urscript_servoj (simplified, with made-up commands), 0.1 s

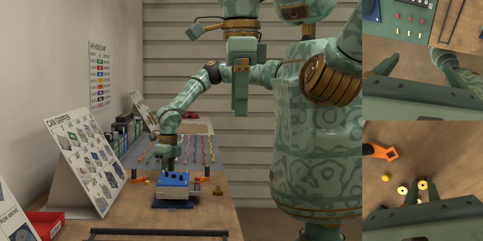R joints 104 38 -128 97 -106 65 -114, 479 -231 19, 1 0 -100, -46 -89 -1, 22. L joints 28 142 -20 127 160 -85 35, 276 414 325, 0 0 -100, 0 -100 0, 110. Torso joints 352. Base. Camera 324 1140 384, 8 -99 -12, -100 -8 0
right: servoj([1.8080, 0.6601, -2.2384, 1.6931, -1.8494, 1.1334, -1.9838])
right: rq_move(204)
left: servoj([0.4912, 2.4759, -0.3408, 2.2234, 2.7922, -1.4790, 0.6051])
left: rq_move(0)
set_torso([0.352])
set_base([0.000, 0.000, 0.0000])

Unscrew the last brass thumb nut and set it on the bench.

right: servoj([1.7987, 0.6540, -2.2382, 1.6861, -1.8512, 1.1282, -1.9799])
right: rq_move(255)
left: servoj([0.4902, 2.4752, -0.3411, 2.2227, 2.7915, -1.4788, 0.6047])
